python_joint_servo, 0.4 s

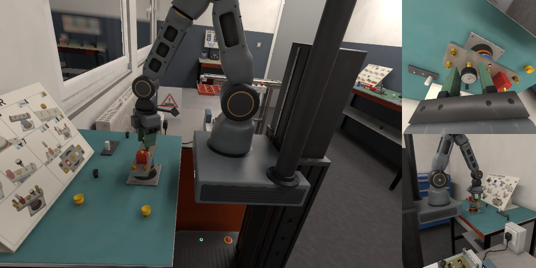R joints 6 13 141 0 26 138, 345 -28 118, 0 0 -100, -59 81 0, 38. Torso joints 552. Base. Camera 234 634 480, -10 -89 -44, -99 6 10
arm.servo_j([0.099, 0.228, 2.461, 0.004, 0.450, 2.409])
arm.gripper.move(0.038)
torso.move(0.552)
base.move(0.000, 0.000, 0.000)

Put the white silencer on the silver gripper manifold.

arm.servo_j([0.099, 0.207, 2.462, 0.003, 0.471, 2.418])
arm.gripper.move(0.040)
